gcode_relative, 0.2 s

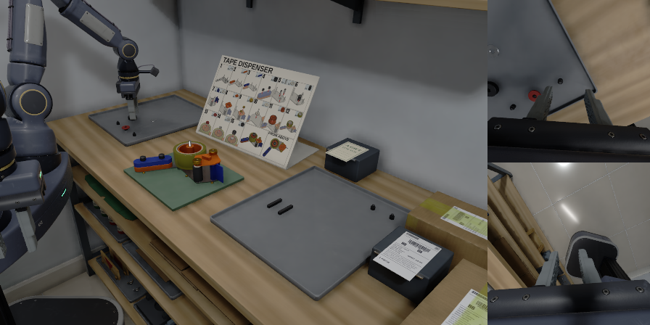R 336 -399 231, 0 0 -100, -94 -34 0, 30. L 280 463 99, 0 0 -100, 9 -100 0, 48. Base. Camera 664 -846 607, 0 88 -47, 100 0 0

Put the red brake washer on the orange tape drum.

T2 G91 G1 X-25.5 Y29.3 Z-7.6 A-0.1 B-0.2 C1.7 S45.5
